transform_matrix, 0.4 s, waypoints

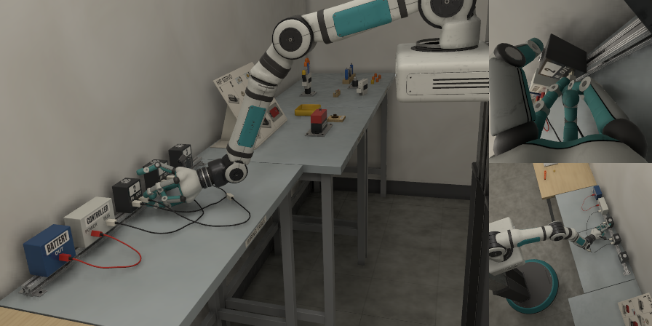R 828 65 54, 89 40 -22, -36 32 -88, 58, tips 0 -74 147, -9 3 132, 5 15 149, 13 -17 93, -5 -7 146. Base. Camera 179 1300 610, 27 -91 -33, -96 -26 -7
matrix: 0.280 -0.357 0.891 0.828 -0.861 0.316 0.398 0.065 -0.424 -0.879 -0.219 0.054; gripper: 0.058; thumb: 0.000 -0.074 0.147; index: -0.009 0.003 0.132; middle: 0.005 0.015 0.149; ring: 0.013 -0.017 0.093; little: -0.005 -0.007 0.146
base: 0.000 0.000 0.000

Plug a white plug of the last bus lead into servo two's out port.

matrix: 0.279 -0.356 0.892 0.836 -0.862 0.316 0.396 0.065 -0.423 -0.879 -0.219 0.054; gripper: 0.043; thumb: 0.000 -0.073 0.146; index: -0.006 0.002 0.133; middle: -0.002 0.003 0.143; little: 0.003 0.001 0.140
